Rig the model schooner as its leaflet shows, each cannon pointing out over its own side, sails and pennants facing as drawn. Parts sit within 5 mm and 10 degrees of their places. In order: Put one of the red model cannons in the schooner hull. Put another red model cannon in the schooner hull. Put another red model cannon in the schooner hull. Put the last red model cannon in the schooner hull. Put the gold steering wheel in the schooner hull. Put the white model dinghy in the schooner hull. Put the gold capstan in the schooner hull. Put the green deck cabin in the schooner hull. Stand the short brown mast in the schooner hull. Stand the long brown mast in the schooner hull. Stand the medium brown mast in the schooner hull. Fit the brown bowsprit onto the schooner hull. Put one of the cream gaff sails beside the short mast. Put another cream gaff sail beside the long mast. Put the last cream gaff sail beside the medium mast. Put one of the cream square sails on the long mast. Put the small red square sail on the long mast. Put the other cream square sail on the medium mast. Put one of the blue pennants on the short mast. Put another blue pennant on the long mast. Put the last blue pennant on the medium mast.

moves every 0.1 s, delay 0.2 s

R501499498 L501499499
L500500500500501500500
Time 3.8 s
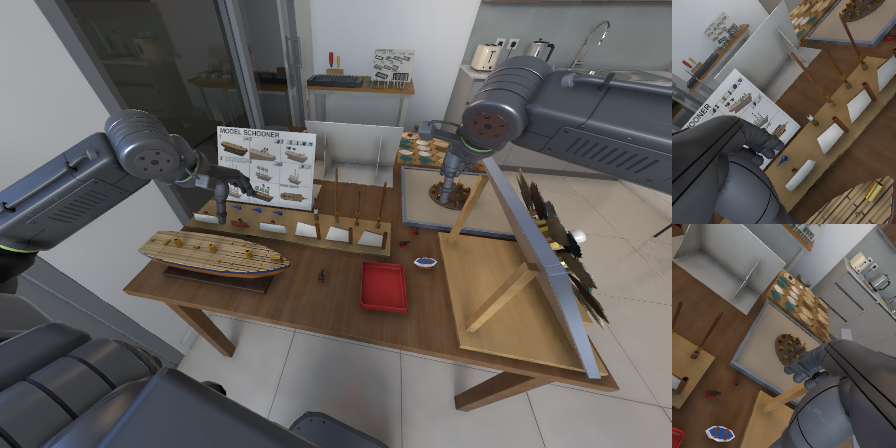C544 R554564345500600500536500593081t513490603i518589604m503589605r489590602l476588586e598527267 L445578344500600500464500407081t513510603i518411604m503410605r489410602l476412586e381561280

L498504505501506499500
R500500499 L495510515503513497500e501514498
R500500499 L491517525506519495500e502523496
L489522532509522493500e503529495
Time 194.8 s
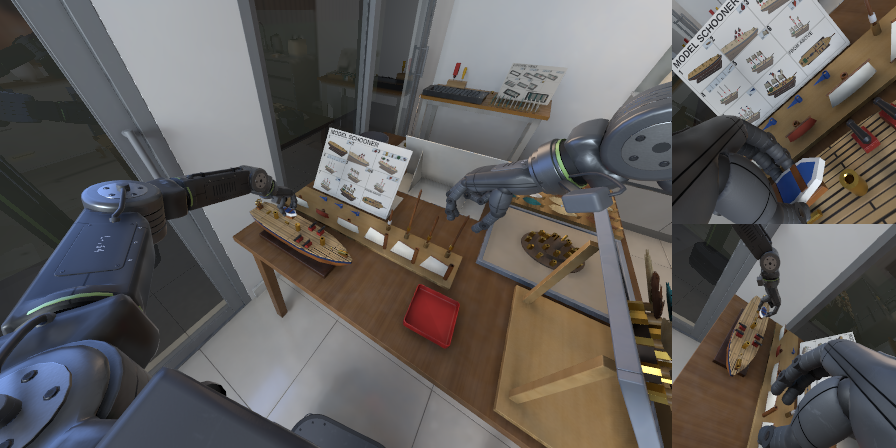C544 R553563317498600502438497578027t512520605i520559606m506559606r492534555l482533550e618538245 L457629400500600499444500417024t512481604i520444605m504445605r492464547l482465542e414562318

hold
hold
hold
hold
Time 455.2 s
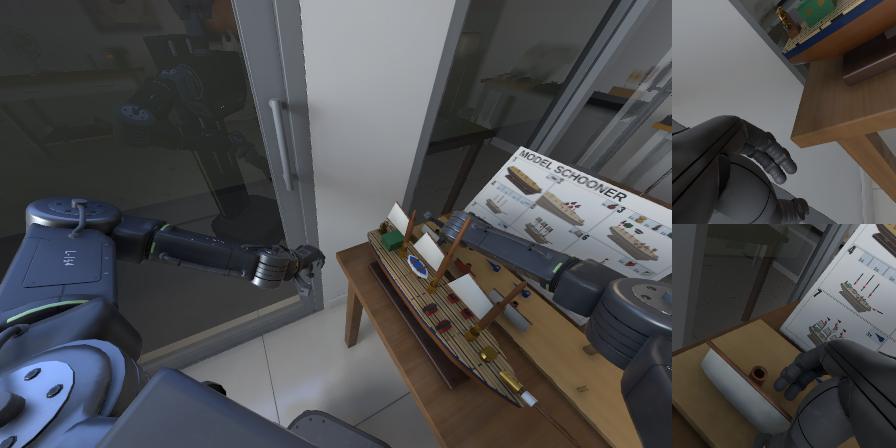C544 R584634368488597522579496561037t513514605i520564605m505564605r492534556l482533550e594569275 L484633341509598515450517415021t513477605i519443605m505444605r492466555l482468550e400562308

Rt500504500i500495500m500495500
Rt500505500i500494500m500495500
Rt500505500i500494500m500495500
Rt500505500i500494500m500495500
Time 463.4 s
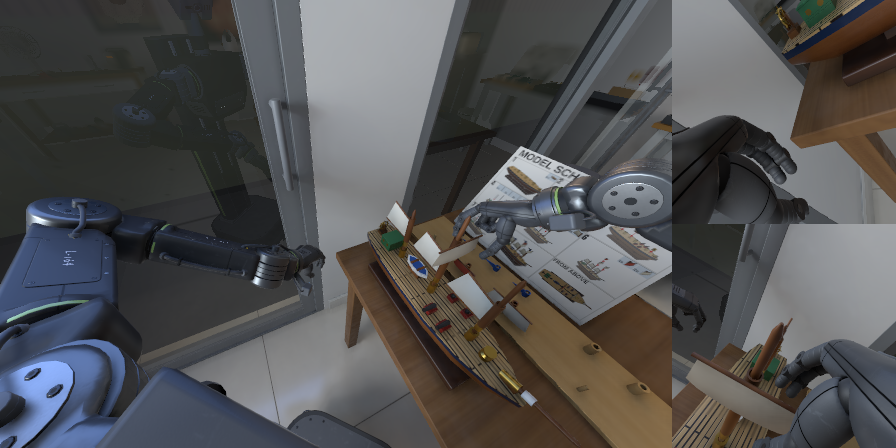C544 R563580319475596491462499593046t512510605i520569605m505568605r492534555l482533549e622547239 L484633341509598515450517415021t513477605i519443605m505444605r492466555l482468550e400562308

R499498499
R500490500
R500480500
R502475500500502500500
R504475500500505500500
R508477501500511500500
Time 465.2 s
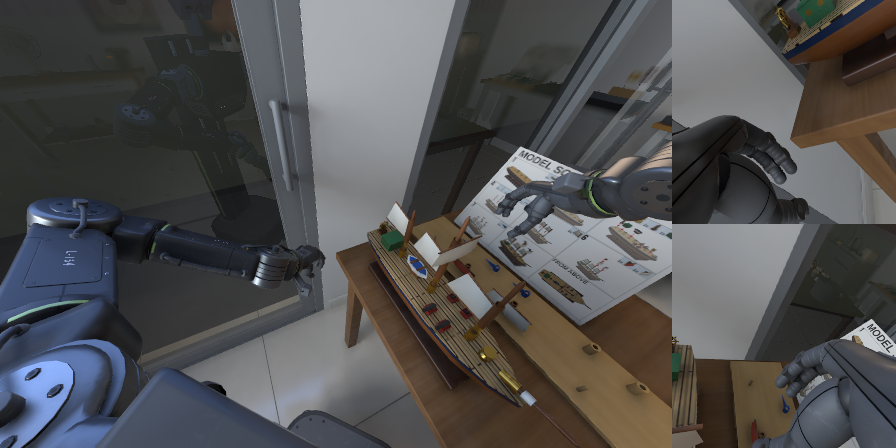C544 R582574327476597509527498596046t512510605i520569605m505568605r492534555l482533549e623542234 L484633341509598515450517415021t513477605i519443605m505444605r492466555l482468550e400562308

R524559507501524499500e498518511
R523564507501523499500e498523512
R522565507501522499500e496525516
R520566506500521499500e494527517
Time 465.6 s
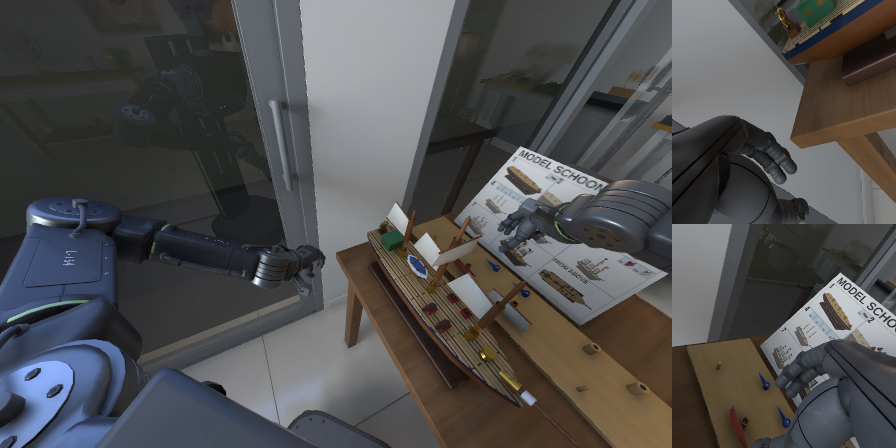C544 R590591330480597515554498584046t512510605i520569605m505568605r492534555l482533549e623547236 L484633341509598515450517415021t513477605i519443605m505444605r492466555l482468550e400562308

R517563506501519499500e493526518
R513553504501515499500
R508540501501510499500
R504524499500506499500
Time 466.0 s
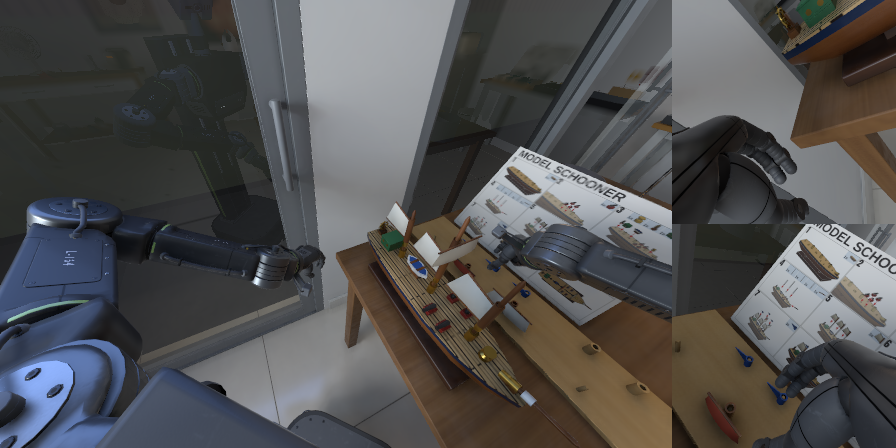C544 R598613333485597520573497568046t512510605i520569605m505568605r492534555l482533549e621556242 L484633341509598515450517415021t513477605i519443605m505444605r492466555l482468550e400562308

hold
R500503499500501500500
hold
hold
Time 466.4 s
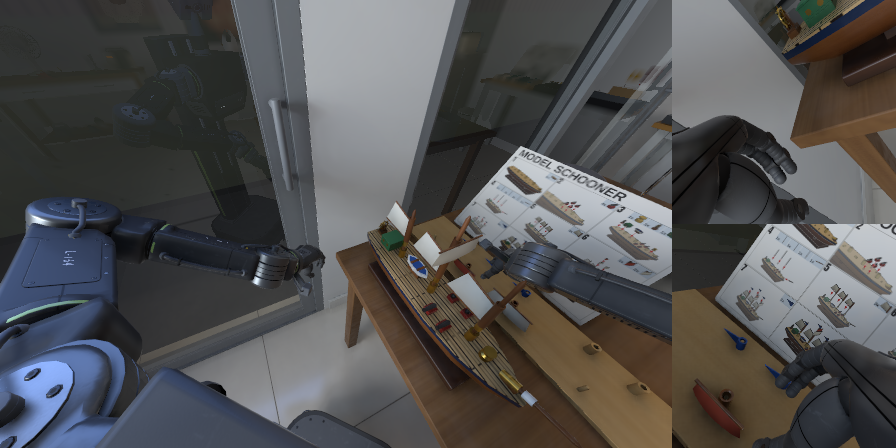C544 R600623334488597522579496561046t512510605i520569605m505568605r492534555l482533549e620560244 L484633341509598515450517415021t513477605i519443605m505444605r492466555l482468550e400562308

R495507505t500501500l500499501
R491515510501500500500
R489523513
R492525511
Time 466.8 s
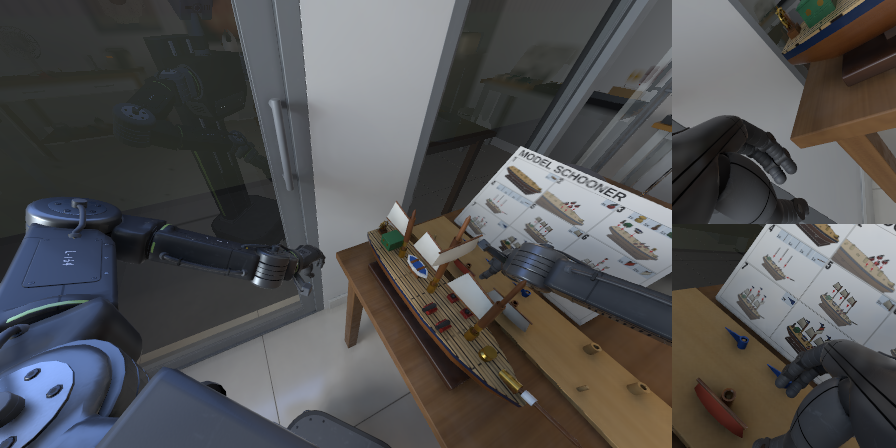C544 R600624334488597522580496560046t512510605i520569605m505568605r492533555l482533550e620561245 L484633341509598515450517415021t513477605i519443605m505444605r492466555l482468550e400562308

R495525506
R497521502
R498514500
hold
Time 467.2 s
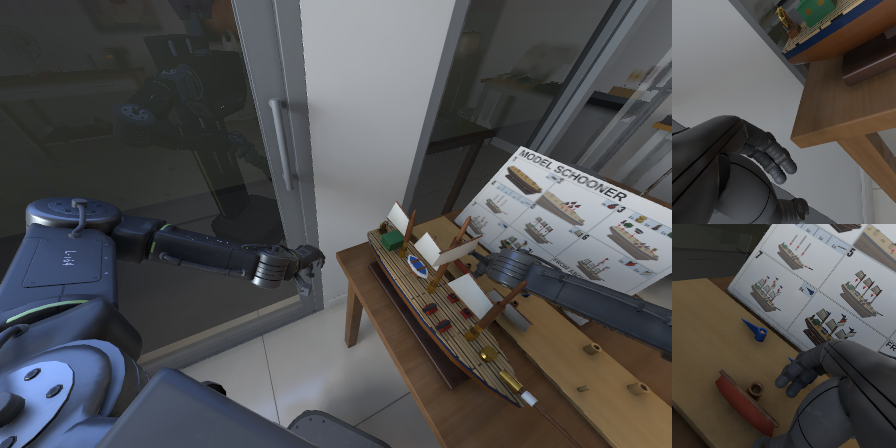C544 R597633338488597522580496560046t512510605i520569605m505568605r492533555l482532550e617565250 L484633341509598515450517415021t513477605i519443605m505444605r492466555l482468550e400562308

hold
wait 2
Rt500505500i500495500m500495500
R501499499
Rt500505500i500495500m500495500
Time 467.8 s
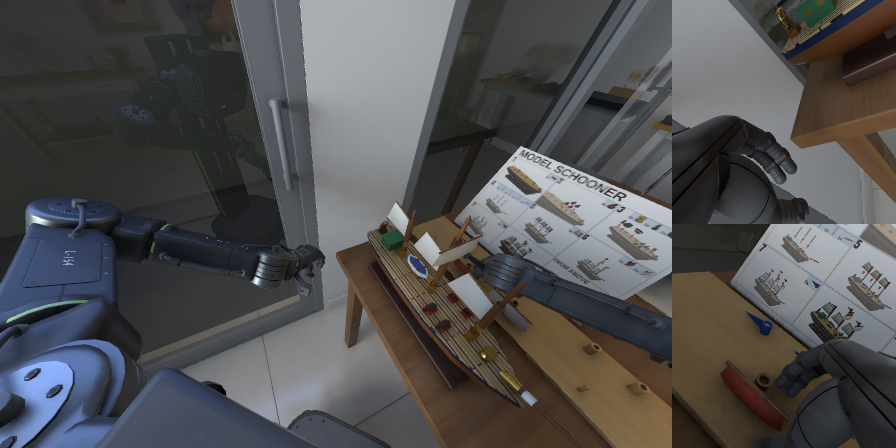C544 R596636339488597523580496560046t512510605i520569605m505568605r492533555l482532550e616568251 L484633341509598515450517415021t513477605i519443605m505444605r492466555l482468550e400562308

Rt500505500i500495500m500496500
Rt500504500i500494500m500496500
Rt500505500i500495500m500496500
Rt500505500i500494500m500496500
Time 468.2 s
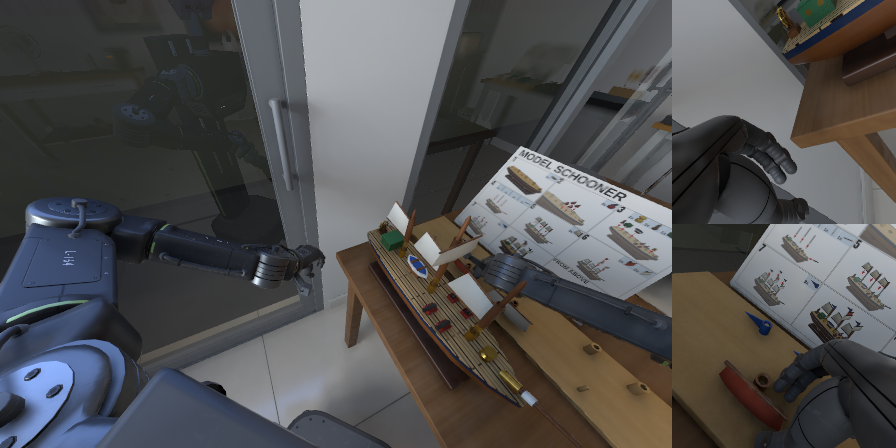C544 R597636338488597523580496560034t513516605i520562606m505562605r492533555l482532550e616568251 L484633341509598515450517415021t513477605i519443605m505444605r492466555l482468550e400562308

Rt500505500i500494500m500496500
Rt500505500i500494500m500496500
Rt500505500i500494500m500496501
Rt500505500i500494500m500496501
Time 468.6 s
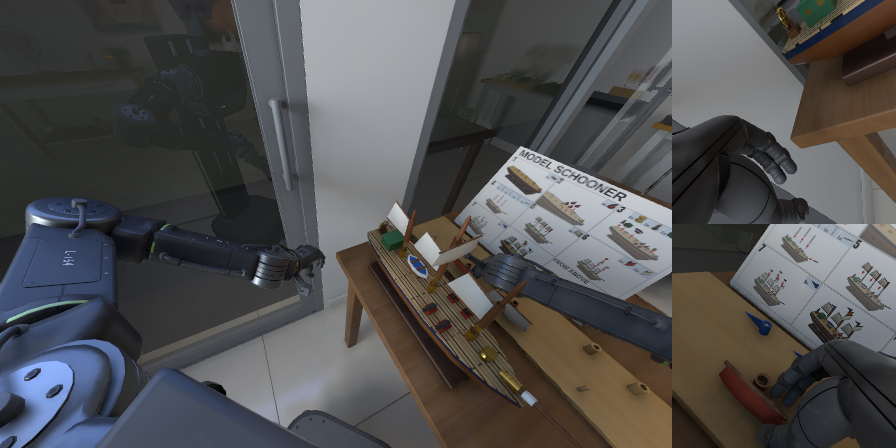C544 R597636338488597523580496560022t513522605i520555606m505557605r492533555l482532550e616568251 L484633341509598515450517415021t513477605i519443605m505444605r492466555l482468550e400562308

Rt500506500i500494500m500495500
Rt500506500i500494500m500494500
Rt500506499i500494499m501494499
Rt500501499i500498499m501494499
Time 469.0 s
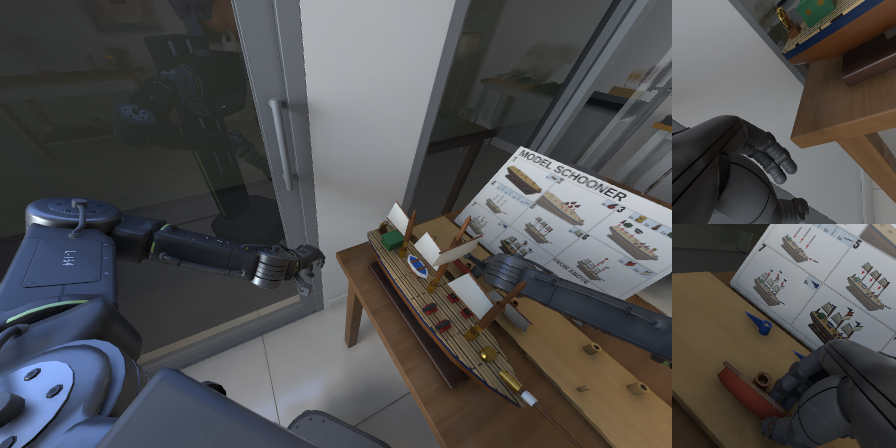C544 R597636339488597523580496560011t513527605i520549606m505553606r492533555l482532550e616568251 L484633341509598515450517415021t513477605i519443605m505444605r492466555l482468550e400562308

Rm500494499
Rt500503499i499497499m499500500
Rt501509498i499495499m499499499r500500499l501500499
Rt501515496i498492498m500497498r500500497l501500498
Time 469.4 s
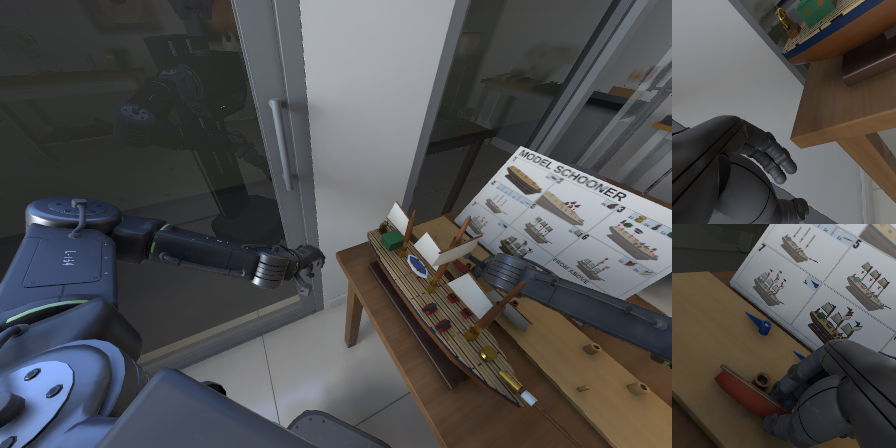C544 R597636338488597523580496560003t512529605i520546606m506545605r492533555l482532550e616568251 L484633341509598515450517415021t513477605i519443605m505444605r492466555l482468550e400562308

Rt502517494i498491496m500494497
Rt502515494i498490496l501500498
Rt502515494m499493497r500500498l501500498
Ri497490496r500500498
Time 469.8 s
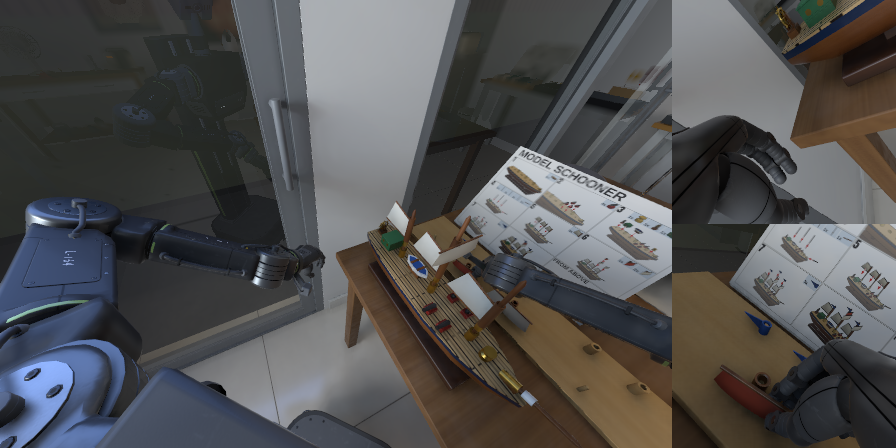C544 R597636338488597523580496560001t512532605i520545606m505545605r492533553l482532548e616568251 L484633341509598515450517415021t513477605i519443605m505444605r492466555l482468550e400562308

Rr500500498l500500498
hold
R499498499r500500498l500500498
R500490499e501492501
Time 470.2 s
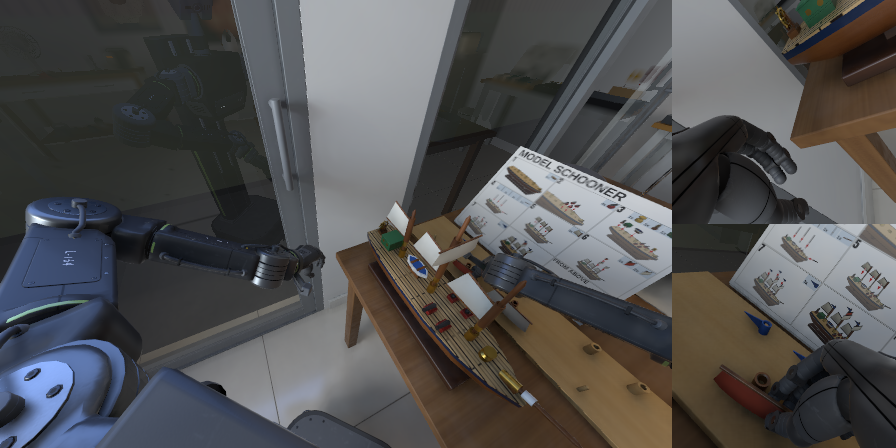C544 R597636338488597523580496560000t512532604i521545606m505544605r492533551l483533546e616568251 L484633341509598515450517415021t513477605i519443605m505444605r492466555l482468550e400562308

R500480499
R499466499500499500500m500495497r500501498l500501499
R497455498500498500500
R493445498500496500500e507474492
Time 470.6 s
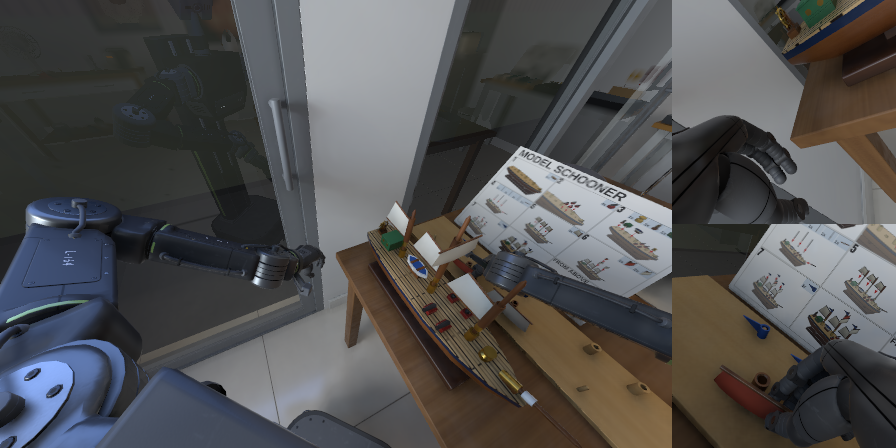C544 R597633338488597523580496560000t512532604i521545606m505544605r492533549l482533545e616566250 L484633341509598515450517415021t513477605i519443605m505444605r492466555l482468550e400562308

R490438497500493500500e506470493
R487434497500491500500
R486432497499489500500
R486432496499487500500t503515494m500493496r499501499l500501499
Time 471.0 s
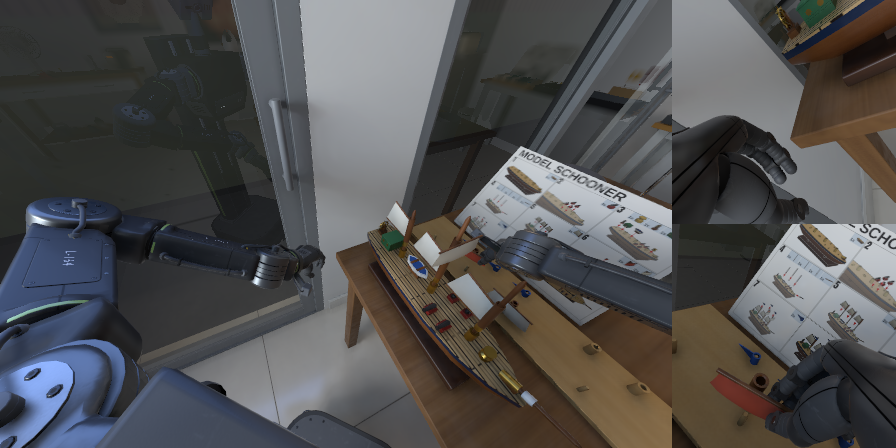C544 R595616338487597523577495564000t512532604i521544606m505545605r492534548l482534544e618558248 L484633341509598515450517415021t513477605i519443605m505444605r492466555l482468550e400562308

R485434493499486501500e503471489
R485434492499485501500
R483433492499483501500
R482434491499481500500t504515495r500502500l500501500
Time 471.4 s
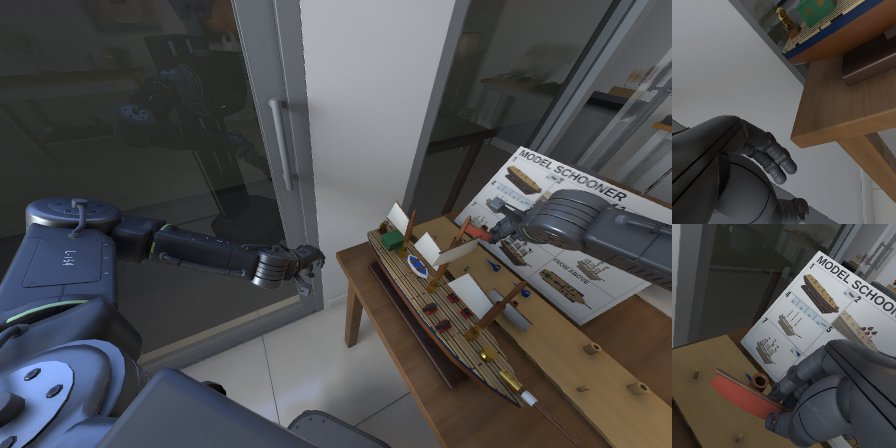C544 R590593337484597520567496574000t512532604i521544606m506545605r491535547l482534543e620548245 L484633341509598515450517415021t513477605i519443605m505444605r492466555l482468550e400562308

R482435490500479500500
R481437490500478501500
R481441489499477501500e496480498
R481447489499476501500e496482499
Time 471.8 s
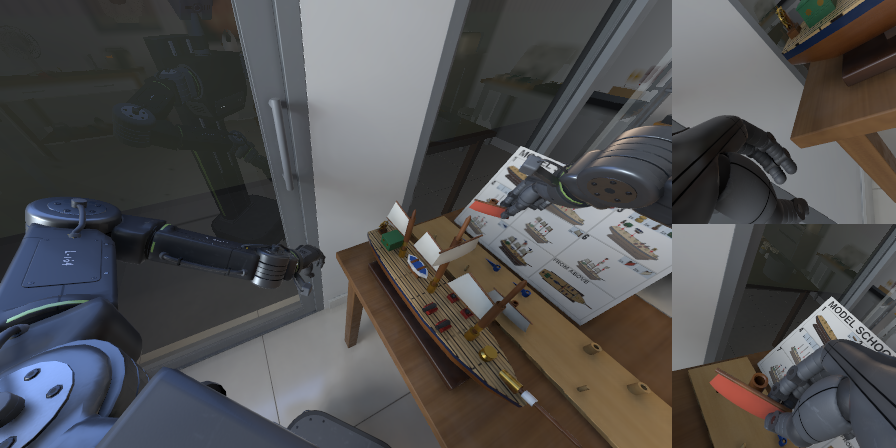C544 R584571334480597515550497586000t512532604i521544606m506545604r491536547l481535543e620539242 L484633341509598515450517415021t513477605i519443605m505444605r492466555l482468550e400562308

R481454487499476500500e496484500
R481461486499476501500e495482499
R482467486499477501500e495485500
R481473486500477501500e496490501
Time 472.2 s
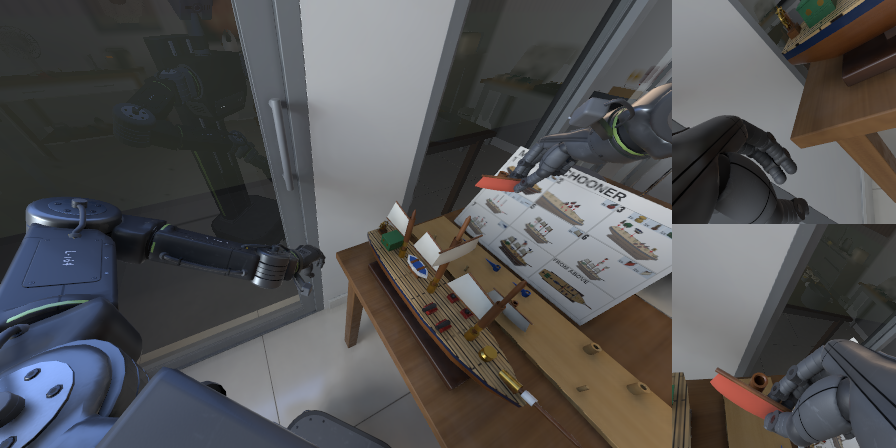C544 R577553330476597508525498597000t513532605i521544606m506545604r491537547l481535543e619533241 L484633341509598515450517415021t513477605i519443605m505444605r492466555l482468550e400562308

R480479486500477500500e497495503
R480487485499476500500e498499505
R480494485499476500500e498499504
R481503485499477501500e499500502
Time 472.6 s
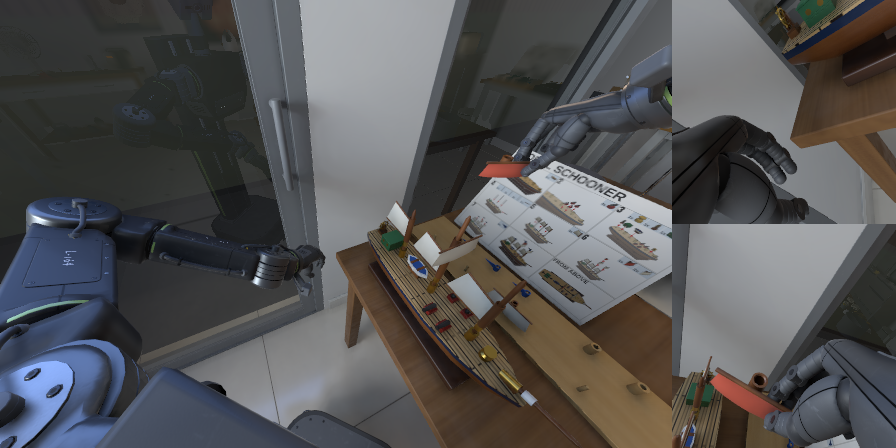C544 R571543326475597501498499600000t513532605i521544606m506545604r491537547l481535543e617529241 L484633341509598515450517415021t513477605i519443605m505444605r492466555l482468550e400562308

R482509486499479501500e500503502
R485515488499484501500e502507501
R489517490499488501500e503509501
R494513494
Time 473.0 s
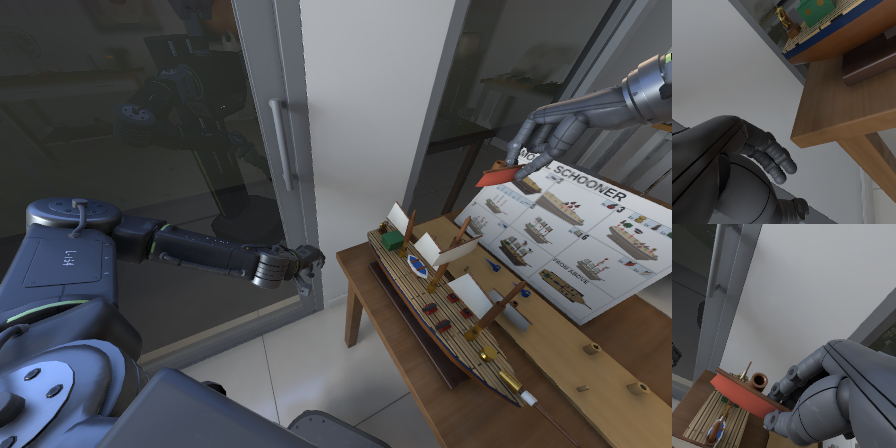C544 R564543321476597493471500596000t513531605i521544606m506545604r491537547l481535543e617529241 L484633341509598515450517415021t513477605i519443605m505444605r492466555l482468550e400562308

R497507496500497500500
hold
hold
hold
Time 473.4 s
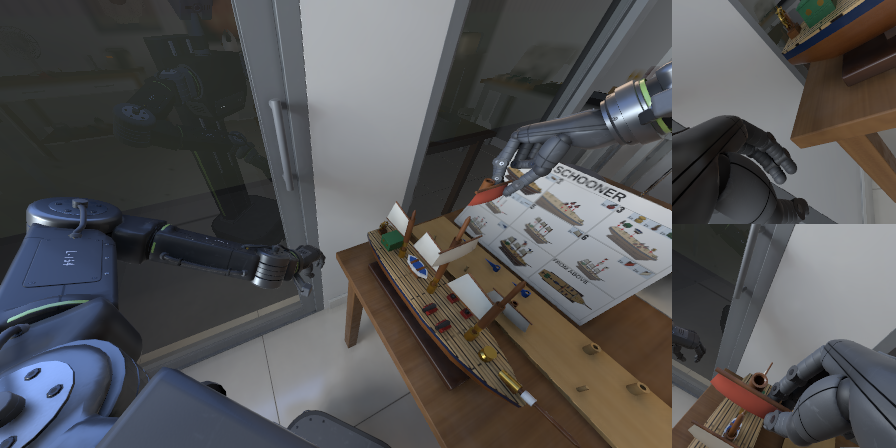C544 R561548318476597490461500592000t513531605i521544606m506545604r491537547l481535543e618531241 L484633341509598515450517415021t513477605i519443605m505444605r492466555l482468550e400562308

R501506499499500499500
R502513500497500499500
R502519500496500498500
R502521501496501498500
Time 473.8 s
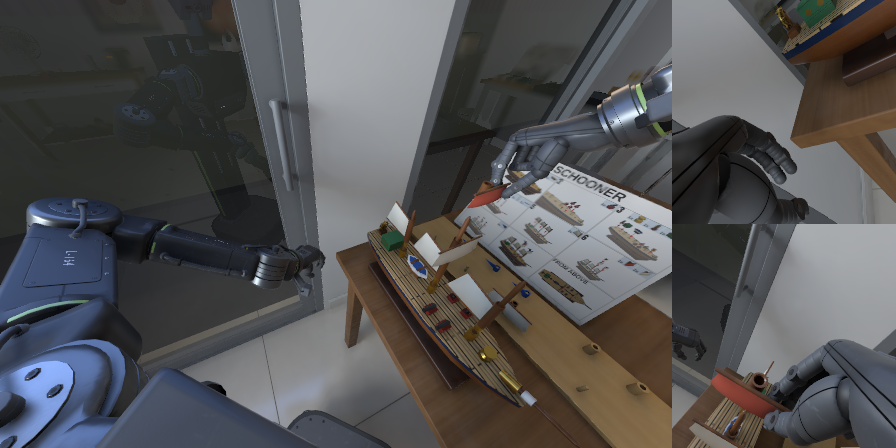C544 R561548318476597490461500592000t513531605i521544606m506545604r491537547l481535543e618532242 L484633341509598515450517415021t513477605i519443605m505444605r492466555l482468550e400562308

R502519500
R501517499
R501517499
R500521499
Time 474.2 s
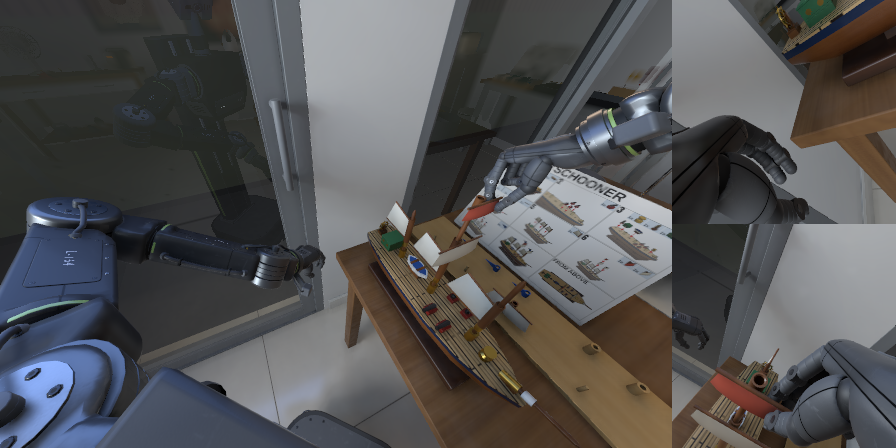C544 R562555319478596485461505592000t513531605i521544606m506545604r491537547l481535543e618534242 L484633341509598515450517415021t513477605i519443605m505444605r492466555l482468550e400562308

R499528499
R499532498e503510498
R500529498
R500522498
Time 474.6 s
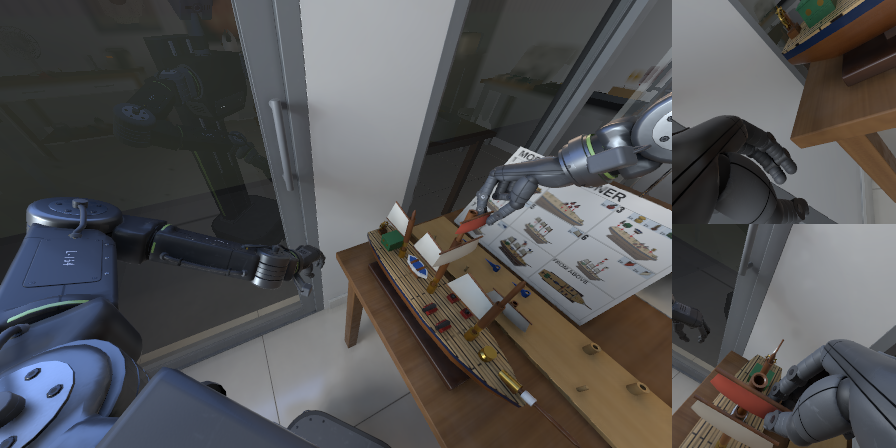C544 R562562319478597485461505592000t513531605i521544606m506544604r491537547l481535543e619537242 L484633341509598515450517415021t513477605i519443605m505444605r492466555l482468550e400562308

R500512498t504516494m499494498
hold
R500501499
hold
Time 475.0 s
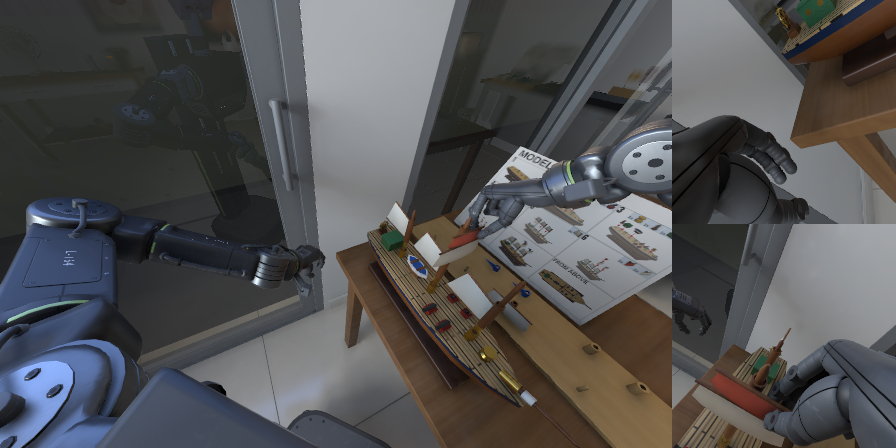C544 R562571319478596485461505592000t513531605i521544606m506545604r491537547l481535543e620540241 L484633341509598515450517415021t513477605i519443605m505444605r492466555l482468550e400562308

hold
Rt502508497i499495498m500497498
Rt499500500i500499500m500499500
Rt500499500i500501500m500501500
Rt500499500i500502500m500502500
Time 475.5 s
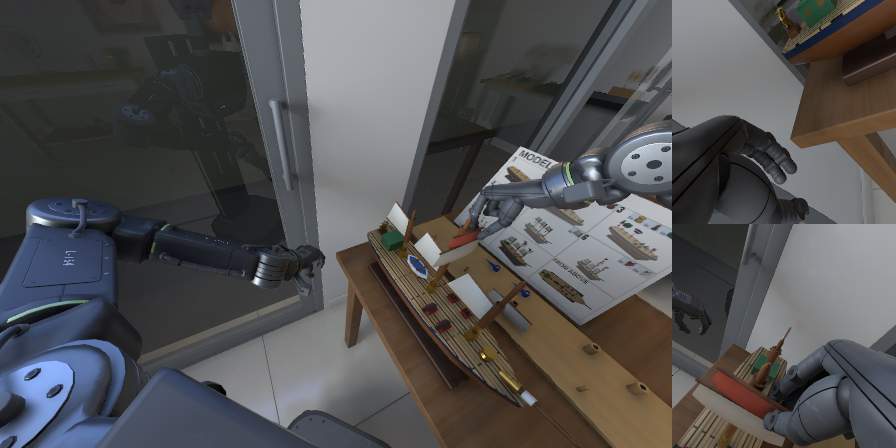C544 R562571319478597485461505592001t513531605i521544606m506544605r491537547l481535543e620540241 L484633341509598515450517415021t513477605i519443605m505444605r492466555l482468550e400562308

Rt501499500i500503500m500503500
Rt501498500i500503500m500503500
Rt500493499i499509499m500509500r500498502l501498502
Rt499488499i500514499m500513500r500499503l500499502
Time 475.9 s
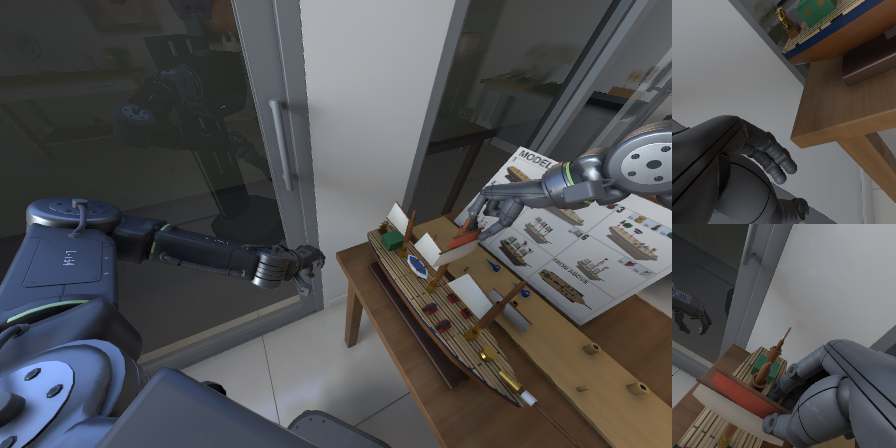C544 R562571319478597485461505592005t513529605i521546606m506546605r491537547l481535543e620540241 L484633341509598515450517415021t513477605i519443605m505444605r492466555l482468550e400562308

Rt499485500i500516500m500516500r500498505l500498504
Rt500490500i499511500r500500504l500500503
Rr500500502l500500502
Rt500499500r500500502l500500501
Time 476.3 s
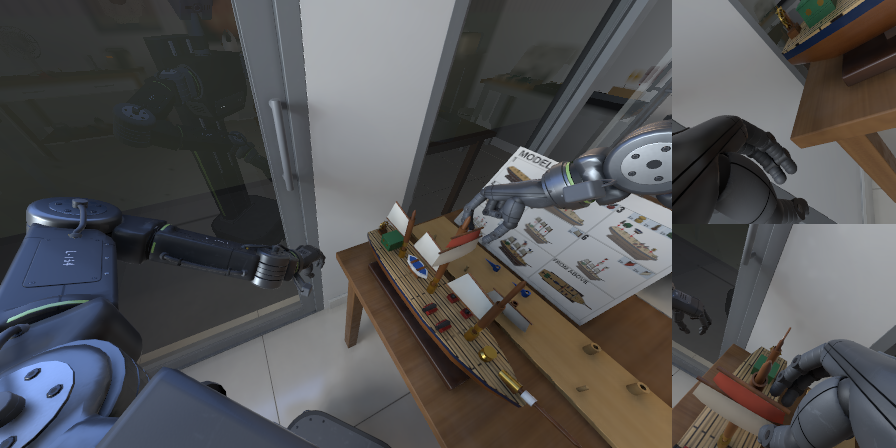C544 R562571319478597485461505592024t513520604i521557605m506557605r491535549l482534545e620540241 L484633341509598515450517415021t513477605i519443605m505444605r492466555l482468550e400562308

Rl500500501
Rr500500502
Rl501500501
Rr500500501l501500501
R500495499
R500485499r500499501l500500501
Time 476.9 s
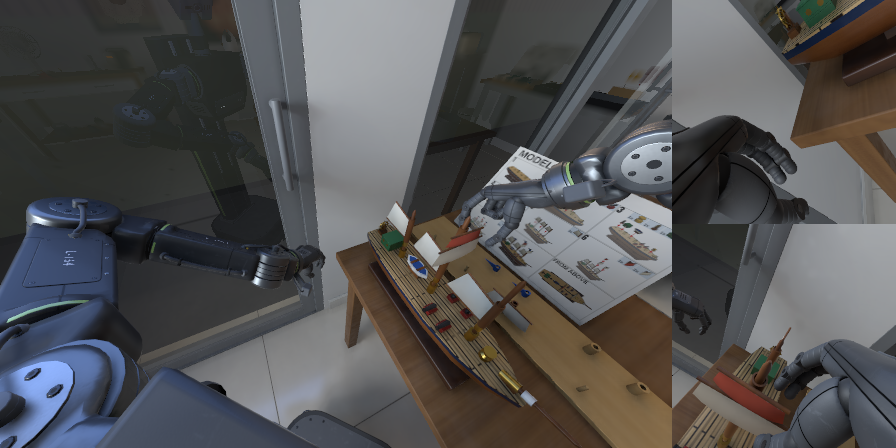C544 R562571319478597485461505592040t513513605i520565605m506566605r491535554l481534548e620540241 L484633341509598515450517415021t513477605i519443605m505444605r492466555l482468550e400562308

R500479499
R502478498500502499500
R505483497500505500500l500499501
R510489495501510500500
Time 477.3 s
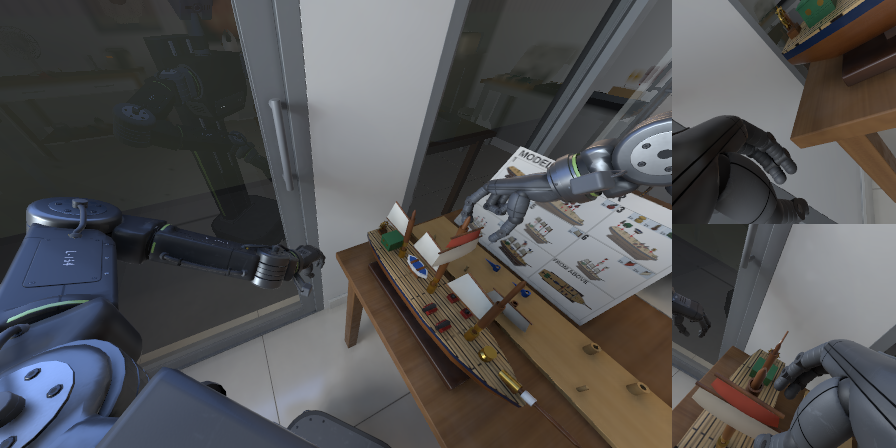C544 R562569319478597485461505592040t513513605i520565605m506566605r492534555l482534549e620538241 L484633341509598515450517415021t513477605i519443605m505444605r492466555l482468550e400562308

R515496493501514500500
R520501490501519499500
R522506489501521499500
R524510489502523499500
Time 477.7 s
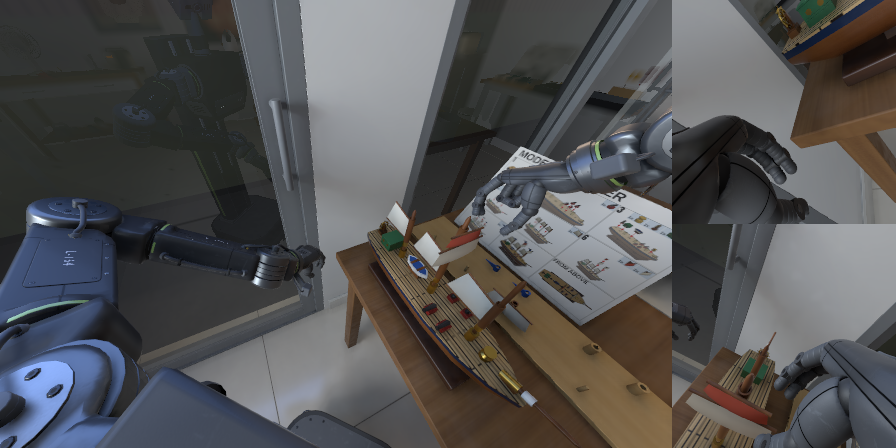C544 R565563318477597488471505595040t513513605i520565605m506566605r492534556l482533550e621537238 L485633341509598515450517415021t513477605i519443605m505444605r492466555l482468550e400562308

R525513489502523499500e507505475
R526516489502524499500e506505475
R526518489501524500500e505505477
R526521488501523500500
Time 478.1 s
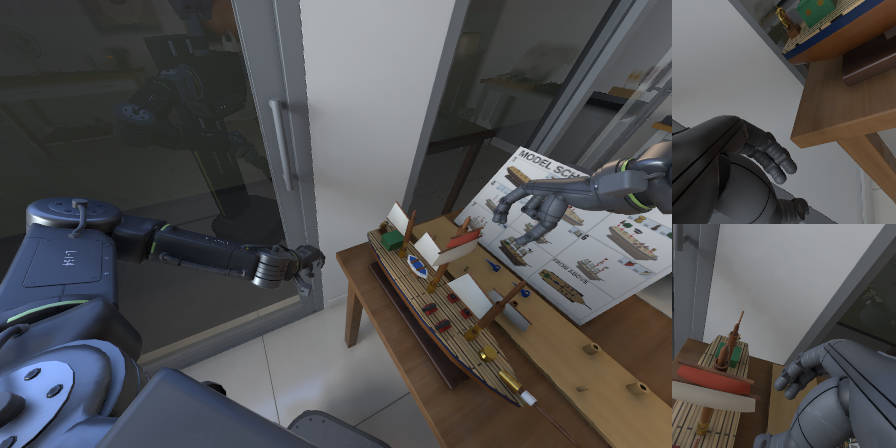C544 R573566315476597496496503600040t513513605i520565605m506566605r492534556l482533550e623538230 L484633341509598515450517415021t513477605i519443605m505444605r492466555l482468550e400562308

R527524488501523499500
R527527488502523499500
R527529488502523499500
R526531488501523499500
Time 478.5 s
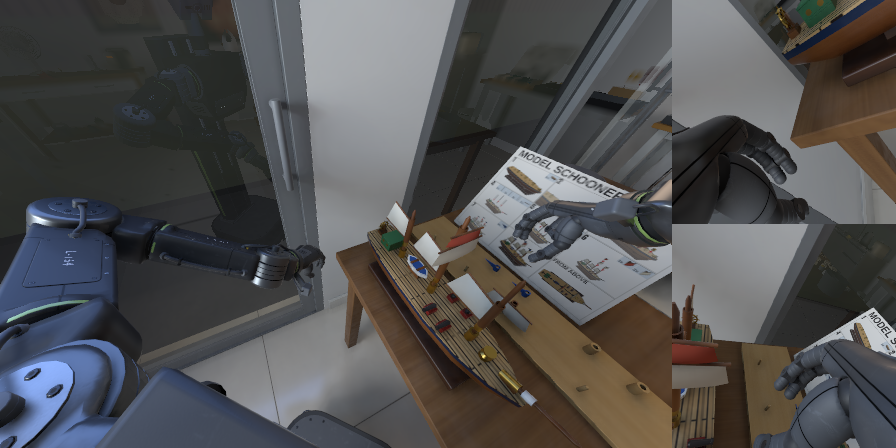C544 R582573311476597504524502597040t513513605i520565605m506566605r492534556l482533550e625541221 L484633341509598515450517415021t513477605i519443605m505444605r492466555l482468550e400562308

R526533488501524499500
R524535488501524499500
R524537488502524499500
R525540488502523499500
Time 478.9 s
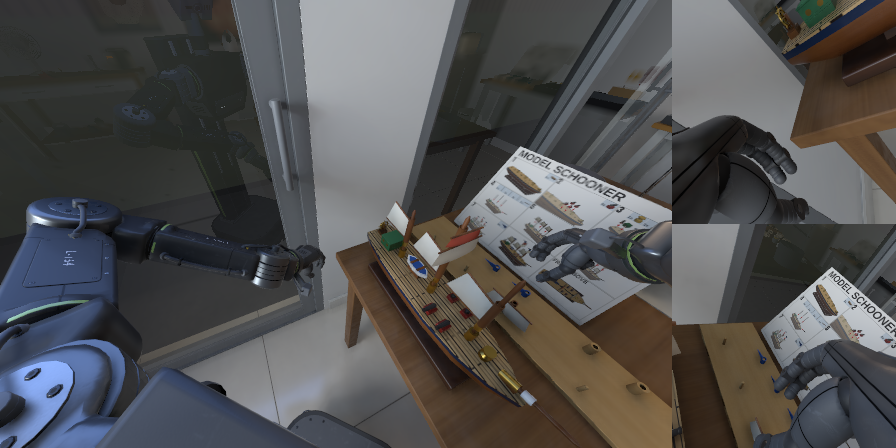C544 R591583308479597511547500588040t513513605i520565605m506566605r492534556l482533550e626546215 L484633341509598515450517415021t513477605i519443605m505444605r492466555l482468550e400562308

R525542488502523499500
R525544488501523499500
R523544488501523499500
R522546489501523499500e501510507
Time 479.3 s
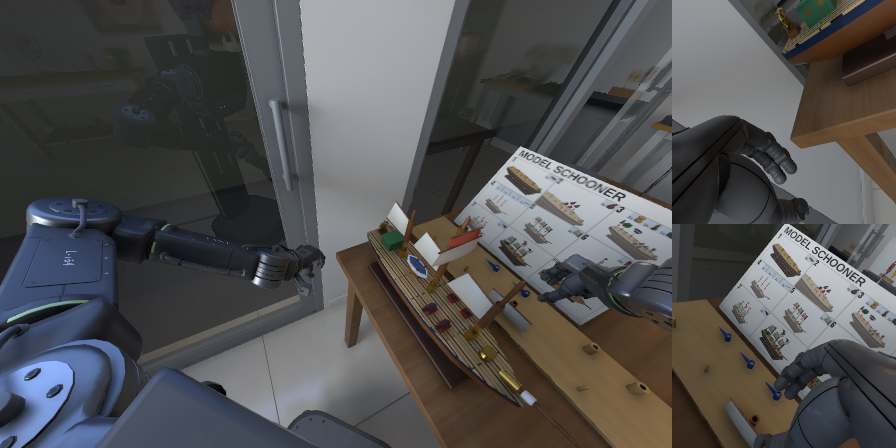C544 R601598304484597519572498569040t513513605i520565605m506566605r492534556l482533550e626551212 L484633341509598515450517415021t513477605i519443605m505444605r492466555l482468550e400562308

R519543491501520499500e500508511
R515537493501515499500
R510526495501510499500
R504514497
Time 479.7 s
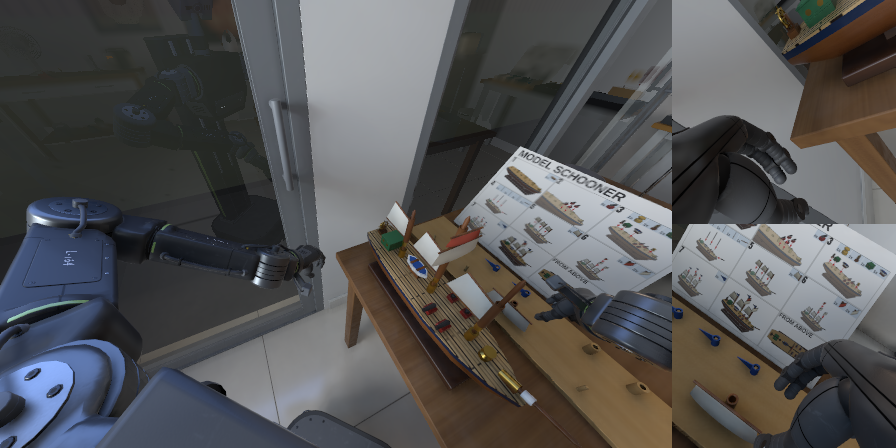C544 R609613301490597524588497548040t513513605i520565605m506566605r492534556l482533550e627554213 L484633341509598515450517415021t513477605i519443605m505444605r492466555l482468550e400562308

hold
hold
hold
R497505506
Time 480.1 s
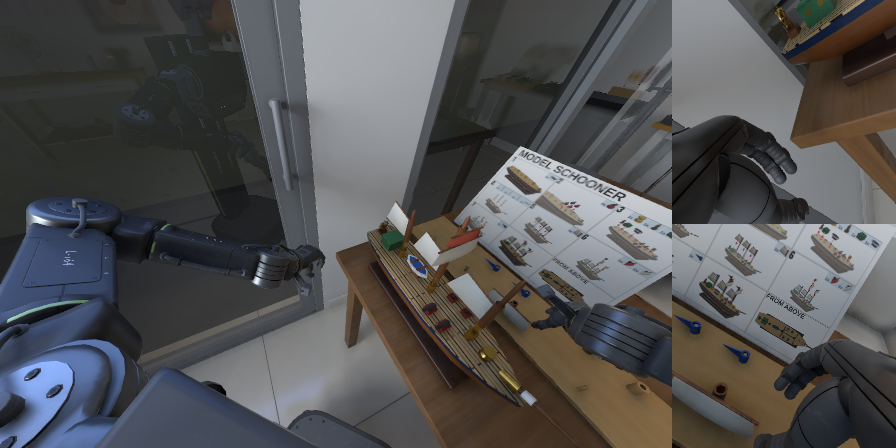C544 R611620300493597525592496540040t513513605i520565605m506566605r492534556l482533550e626556215 L484633341509598515450517415021t513477605i519443605m505444605r492466555l482468550e400562308

R495511513
R494517516
R495520515
R496520510
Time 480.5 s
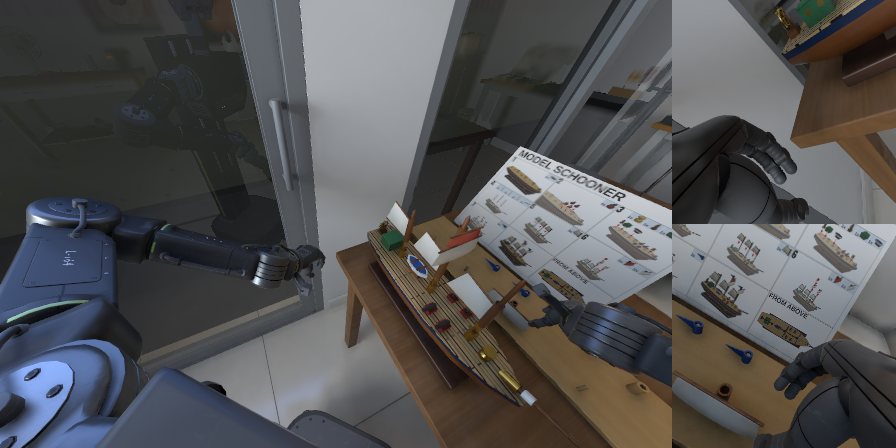C544 R611622302493597525592496540040t513513605i520565605m506566605r492534556l482533550e626557218 L484633341509598515450517415021t513477605i519443605m505444605r492466555l482468550e400562308

R497520505501499499500
R499518502
R500516500
R500511499500500500500
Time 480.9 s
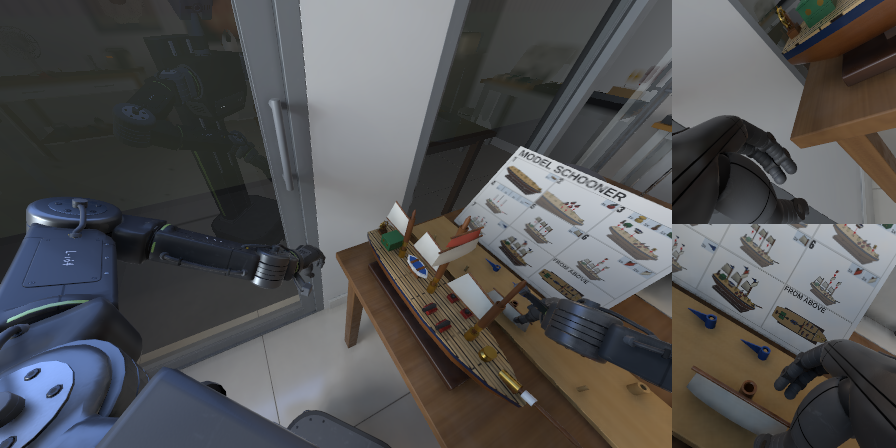C544 R609629306493597525592496540040t513513605i520565605m506566605r492534556l482533550e626559224 L484633341509598515450517415021t513477605i519443605m505444605r492466555l482468550e400562308

hold
hold
hold
hold
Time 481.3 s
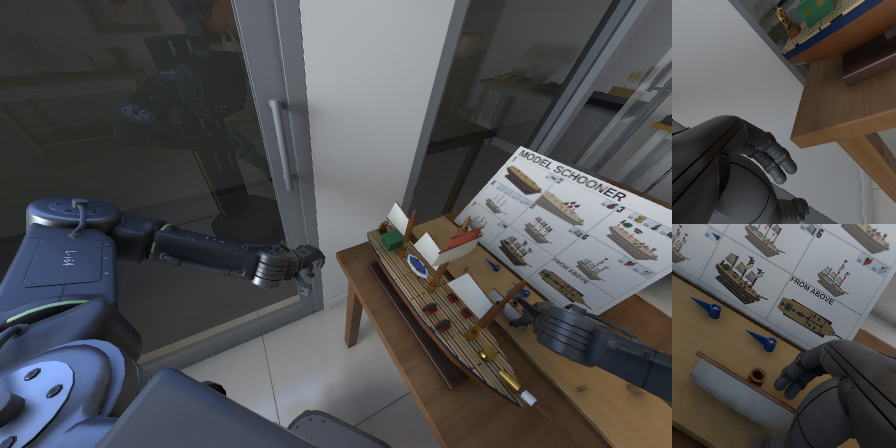C544 R609633306494596526591495540040t513513605i520565605m506566605r492534556l482533550e625561226 L484633341509598515450517415021t513477605i519443605m505444605r492466555l482468550e400562308

Rt500505500i500495500m500495500
hold
Rt500505500m500495500
Rt500505500i500496500m500495500
Rt500504500i500496500m500495500
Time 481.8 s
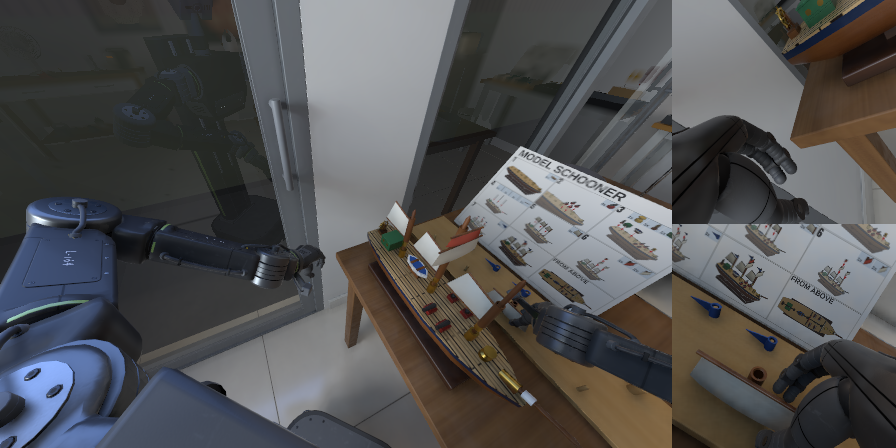C544 R609633306494597525591495540032t513517605i520561605m506561605r492534556l482533550e625561226 L484633341509598515450517415021t513477605i519443605m505444605r492466555l482468550e400562308

Rt500504500i500496500m500495500
Rt500505500i500496500m500495500
Rt500505500i500496500m500495500
Rt500505500i500496500m500495500
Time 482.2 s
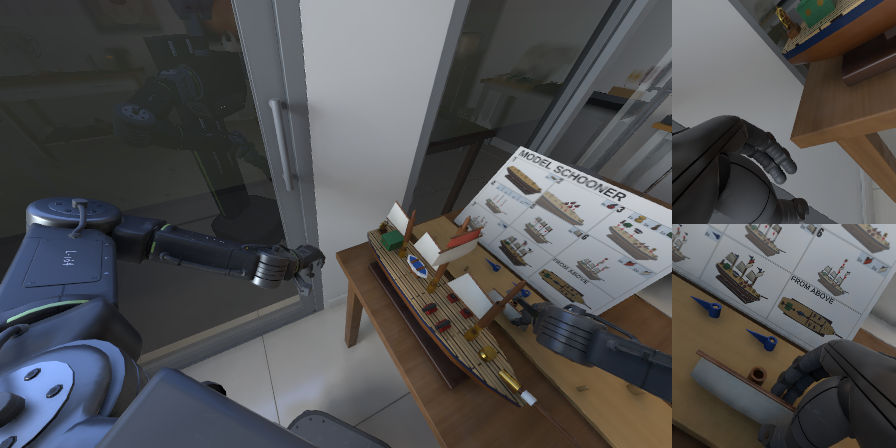C544 R609633306494597525591495540022t513522605i520557605m506555605r492534556l482533550e625561226 L484633341509598515450517415021t513477605i519443605m505444605r492466555l482468550e400562308

Rt500505500i500496500m500495500
Rt500505500i500496500m500495500
Rt500505500i500495500m500495500
Rt500505500i500495500m500495500
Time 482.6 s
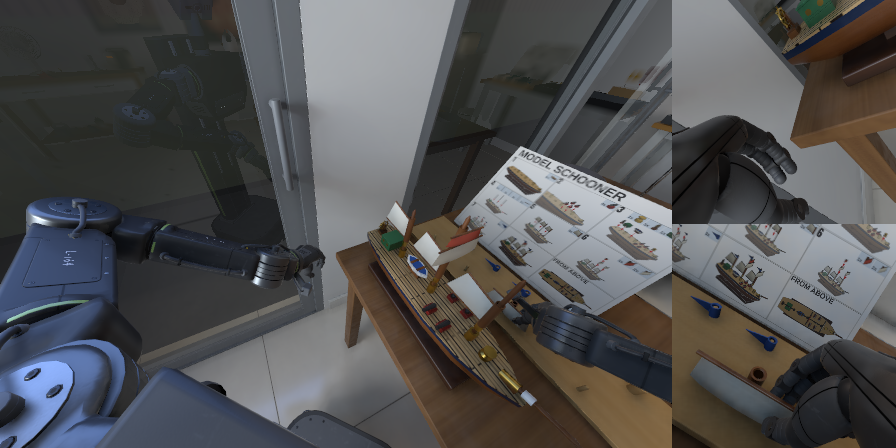C544 R609633306494597525591495540010t513528605i520552605m506549605r492534556l482533550e625561226 L484633341509598515450517415021t513477605i519443605m505444605r492466555l482468550e400562308

Rt500501500i500495500
Ri500495500m499500499
Rt500506499i500499500m499497499
Rt501513496i499498499m499495498r500500499l501500499
